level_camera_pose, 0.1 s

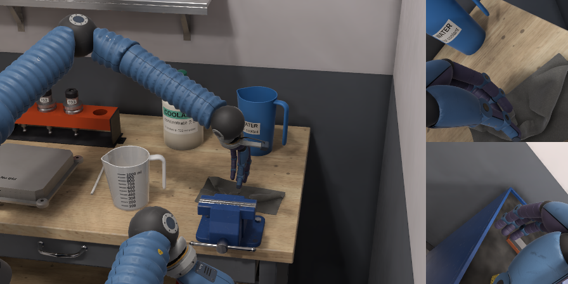R -10 926 1001, 0 100 0, 98 0 -18, 116, tips 15 -27 139, 23 111 142, 6 111 142, -11 111 137. L 64 1024 1676, -1 100 -7, -24 -7 -97, 18, tips 15 -25 144, 23 -58 142, 6 -58 142, -10 -59 137. Camera 1993, -1 47 88, 100 1 0
R497732500500600500598500482116t500500500i500500500m500500500r500500500 L516756669499600493476493403018t500500500i500500500m500500500r500500500

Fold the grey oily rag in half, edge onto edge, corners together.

R498732500500600500598500482116 L517756671500600492490492401018
